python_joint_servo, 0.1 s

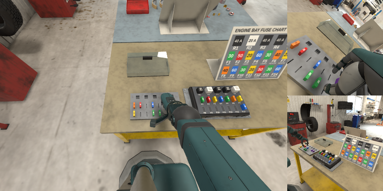R joints -90 -3 132 14 0, 44 436 102, 0 0 -100, 0 100 0, 19, tips 15 23 124, 16 71 125, 6 43 74. Torso joints 480. Base. Head 88 62. Camera -59 237 613, 2 47 -88, 100 -3 0
arm.servo_j([-1.572, -0.044, 2.296, 0.240, -0.001])
arm.gripper.move(0.019)
arm.move_thumb(0.015, 0.023, 0.124)
arm.move_index(0.016, 0.071, 0.125)
arm.move_middle(0.006, 0.043, 0.074)
torso.move(0.480)
base.move(0.000, 0.000, 0.000)
head.move(1.536, 1.082)

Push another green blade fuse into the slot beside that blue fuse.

arm.move_thumb(0.016, 0.023, 0.124)
arm.move_index(0.015, 0.071, 0.125)
base.move(-0.011, 0.000, 0.000)
